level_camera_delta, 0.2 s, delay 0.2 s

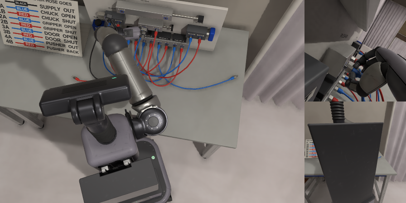R -63 1309 747, 51 78 36, 86 -49 -16, 3, tips 14 28 90, 15 48 92, 5 38 53, -8 36 47. Base. Camera 2281, -2 95 30, 100 2 0

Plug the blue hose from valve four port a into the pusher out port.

R500500509501500505497t504517490i504484489m500500500r500499500 B500500500
